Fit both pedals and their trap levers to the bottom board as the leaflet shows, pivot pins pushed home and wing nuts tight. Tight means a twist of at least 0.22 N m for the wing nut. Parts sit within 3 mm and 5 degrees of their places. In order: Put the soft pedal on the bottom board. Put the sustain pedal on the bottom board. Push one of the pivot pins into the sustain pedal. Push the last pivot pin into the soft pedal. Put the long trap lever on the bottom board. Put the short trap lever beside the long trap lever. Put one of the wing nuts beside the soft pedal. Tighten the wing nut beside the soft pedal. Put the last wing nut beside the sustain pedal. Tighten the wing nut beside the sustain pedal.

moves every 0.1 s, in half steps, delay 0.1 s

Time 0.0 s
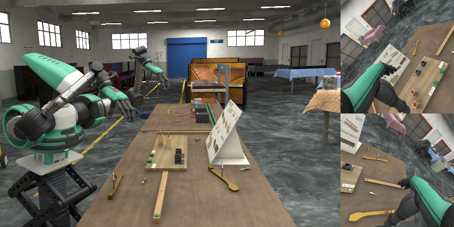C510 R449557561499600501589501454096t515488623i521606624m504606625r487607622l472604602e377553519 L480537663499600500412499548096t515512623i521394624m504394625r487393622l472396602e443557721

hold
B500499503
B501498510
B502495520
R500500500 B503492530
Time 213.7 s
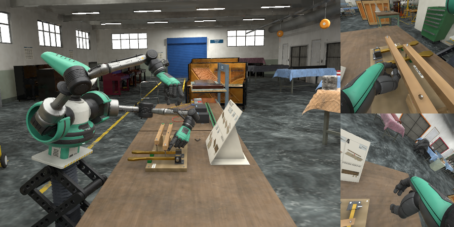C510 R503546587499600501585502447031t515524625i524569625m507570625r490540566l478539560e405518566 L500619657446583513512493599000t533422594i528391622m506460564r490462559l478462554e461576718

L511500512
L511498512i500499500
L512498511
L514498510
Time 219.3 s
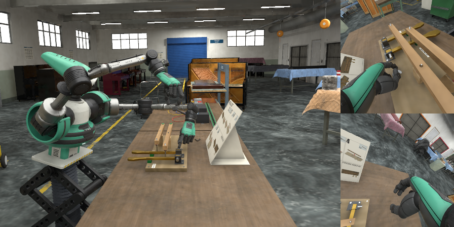C510 R503546586499600501585502447031t515524625i524569625m507570625r490540566l478539560e405518566 L514619668472594518507483598000t533422594i529390621m506460564r490462559l478462554e459572725

L483502504495498493500
L482502510495498496500
L488500514495498496500
L496500515
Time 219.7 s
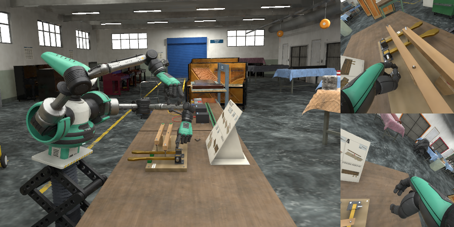C510 R503546586499600501585502447031t515524625i524569625m507570625r490540566l478539560e405518566 L511619669477596515505486599000t533422594i529390621m506460564r490462559l478462554e456573732

L505500514
L510500515500500500500
L514500512499500498500
L512500511500498497500
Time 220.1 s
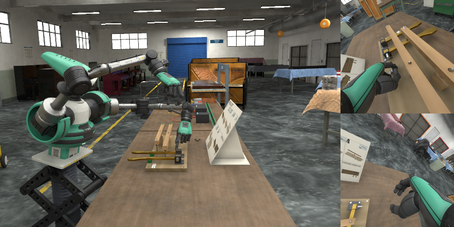C510 R503546586499600501585502447031t515524625i524569625m507570625r490540566l478539560e405518566 L511619672478597513505487599000t533422594i529390621m506460564r490462559l478462554e455573734

L510498508
L509498506500498497500
L507498503
L504500502
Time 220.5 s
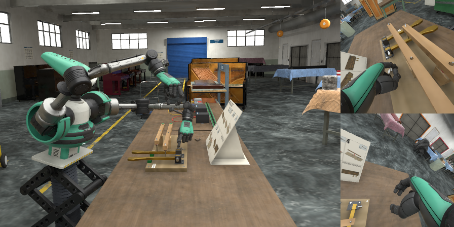C510 R503546587499600501585502447031t515524625i524569625m507570625r490540566l478539560e405518566 L513619674479597513503487599000t533422594i529390621m506460564r490462559l478462554e455573734

hold
hold
hold
L500488497500490503500
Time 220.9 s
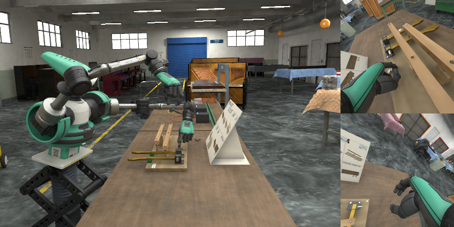C510 R503546586499600501585502447031t515524625i524569625m507570625r490540566l478539560e405518566 L514619674480597513503487599000t533422594i529390621m506460564r490462559l478462554e455573733

L504476495497478507500
L508468490495466511500e497486507
L511466485495456513500
L512464479493444517500
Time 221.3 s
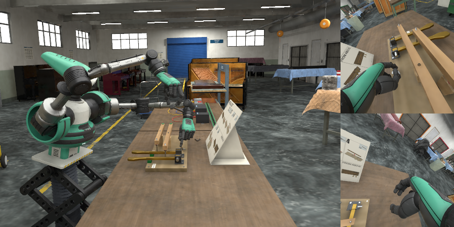C510 R503546587499600501585502447031t515524625i524569625m507570625r490540566l478539560e405518566 L515614672472596507486489598000t533422594i529390621m506460564r490462559l478462554e455572734

L513468474488436518500
L514472471485432518500
L514476471484432516500
L511480473483436514500e477494533
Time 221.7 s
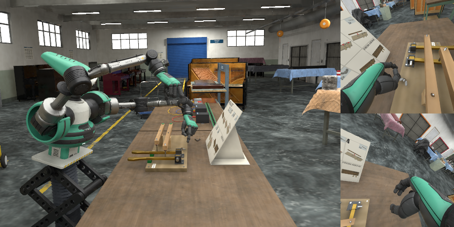C510 R503546586499600501585502447031t515524625i524569625m507570625r490540566l478539560e405518566 L517608666462591484445492583000t533422594i529390621m506460564r490462559l478462554e452571738

L509482474482440510500e475492534
L507482478483448507500e476492532
L505482482485456506500
L504484488490468502500
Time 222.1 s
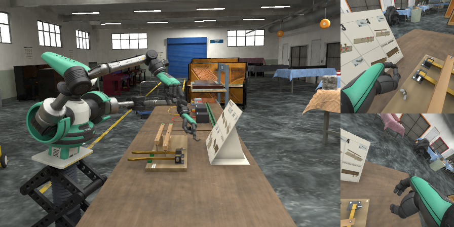C510 R503546586499600501585502447031t515524625i524569625m507570625r490540566l478539560e405519566 L519605661467586461419495558000t533422594i529390621m506460564r490462559l478462554e448569744

L501488492494478502500
L500494493496488501500
L500498497
hold
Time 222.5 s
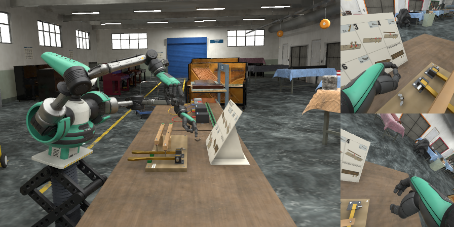C510 R503546586499600501585502447031t515524625i524569625m507570625r490540566l478539560e405519566 L520602658473583450410497543000t533422594i529390621m506460564r490462559l478462554e446569747

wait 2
Lt499506508i498500501m500500501
Lt497527523i494501501m500499503r500500501
Lt490564532i491503502m500498507r500499503l501500502
Lt487575522i491504502m501499507
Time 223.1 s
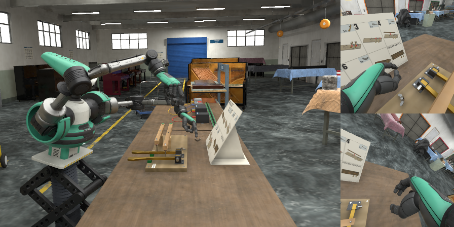C510 R503546587499600501585502447031t515524625i524569625m507570625r490540566l478539560e405519566 L520602658473583450410497543000t532429603i526390622m506459565r490462559l478462554e446569747

Lt486559507i492503501m501499506r500498505l501499504
Lt490535496m500498504r500499504
Lt494517496l500499503
hold
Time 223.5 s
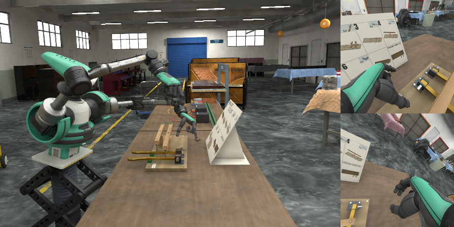C510 R503546587499600501585502447031t515524625i524569625m507570625r490540566l478539560e405519566 L520602658473583450410497543063t518504625i516394624m506458573r490461564l479462558e446569747

Lr500499501
L498500501t500489501i500505501
L497504500t500484501i500511502
L496508501t500484497i500512501
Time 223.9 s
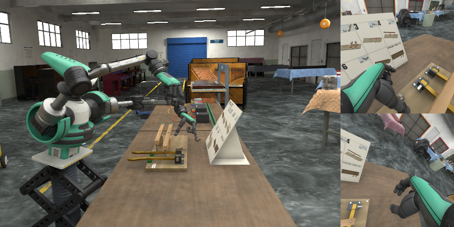C510 R503546586499600501585502447031t515524625i524569625m507570625r490540566l478539560e405519566 L520602658473583450410497543071t515512623i515394624m506456574r490460565l478461560e446569747

L496510501501500502500t500488491i500508499
L496510501t501487483
L496510501i500506491
L494516502i500511483
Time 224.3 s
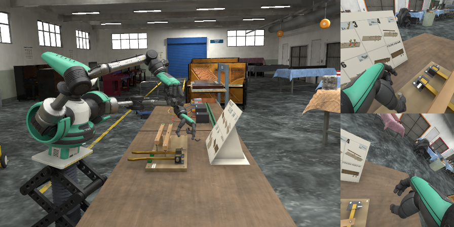C510 R503546587499600501585502447031t515524625i524569625m507570625r490540566l478539560e405519566 L519604658473583451410496543041t516489616i515410625m506456574r490460566l478461560e445569747

L491526501t499499500i500508494
L488534501t500495499i500503501m500500498r500500498l501500498
L487534502t500500499i500501496m501500500r500500501l501500500
L488528501t500499499i500501497r500500501
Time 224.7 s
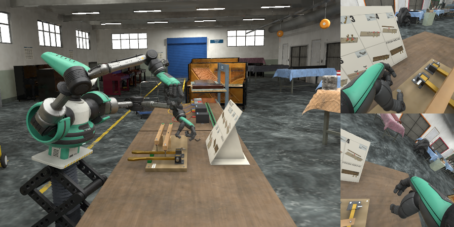C510 R503546586499600501585502447031t515524625i524569625m507570625r490540566l478539560e405519566 L518608658473583451410496543031t516484608i515420615m506456574r490460566l478461560e444571748

L491518501t500497499i500505496m500500499r500500499l500500499
L494510499t500502500i501500495m500500501r500500501l500500501
L497504500i501500495r500500501
Lm500500501r500500501l500500501
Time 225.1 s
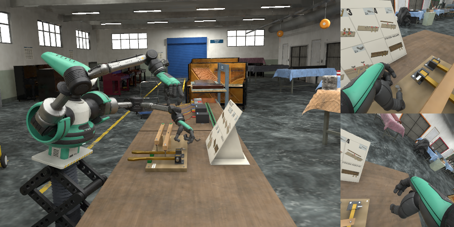C510 R503546587499600501585502447031t515524625i524569625m507570625r490540566l478539560e405519566 L516614659473583451410496543026t516481607i516424611m506456573r490460565l479461559e443572749

hold
hold
L498506501
L497516500499500498500
L496522498
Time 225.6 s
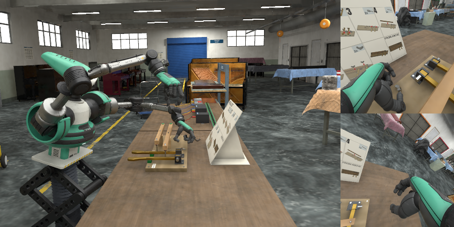C510 R503546586499600501585502447031t515524625i524569625m507570625r490540566l478539560e405519566 L515614659473583451410496543030t516484607i516422608m506456574r490460566l479461560e443572749

L496524498499502498500
L497524500
L498522501
L500520500
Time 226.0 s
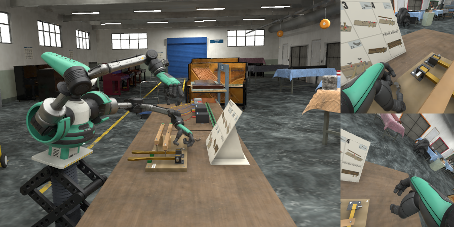C510 R503546587499600501585502447031t515524625i524569625m507570625r490540566l478539560e405519566 L515619658473583450410497544030t516484607i516422608m506456574r490460566l479461560e443573749

L500518500
L500512500
L500508500
hold
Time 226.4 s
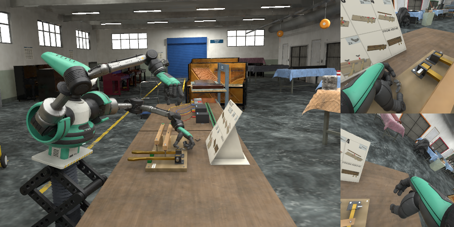C510 R503546586499600501585502447031t515524625i524569625m507570625r490540566l478539560e405519566 L515623658473583450410497544030t516484607i516422608m506456574r490460566l479461560e443574749

hold
hold
L497500502498500497500
L497500502495500493500
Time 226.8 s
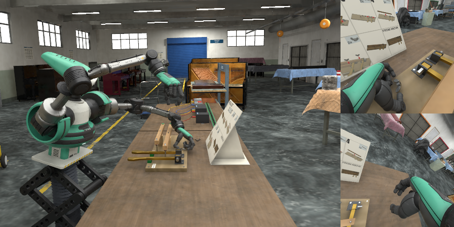C510 R503546586499600501585502447031t515524625i524569625m507570625r490540566l478539560e405519566 L515624658473583450410497544030t516484607i516422608m506456574r490460566l479461560e443575749

hold
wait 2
Lt500498500i500502500
Lt500495500i500505500
hold
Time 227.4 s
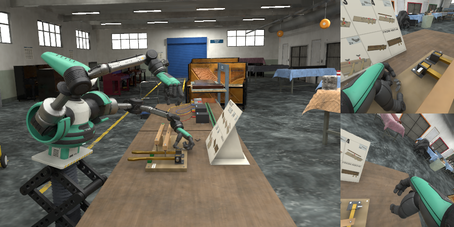C510 R503546586499600501585502447031t515524625i524569625m507570625r490540566l478539560e405519566 L515624659475582449410501544030t516484607i516422608m506456574r490460566l479461560e442575750

Lt501496500i501505500
Lt501497500i501505500
Li501505500
Lt500499500i500501500
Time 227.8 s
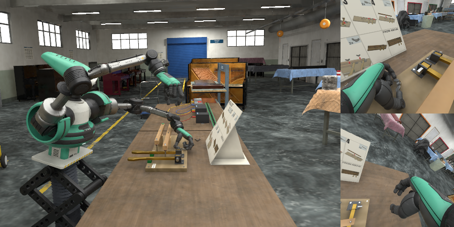C510 R503546587499600501585502447031t515524625i524569625m507570625r490540566l478539560e405519566 L515624659475582449410501544022t517479607i517428608m506456574r490460566l479461560e442575750

Lt499500499i500503499r500500499l500500499
Lt500496498i501506497m500500497r500500497l501500497
Lt500493497i501508496
Li501507497m500500497r500500497l501499497
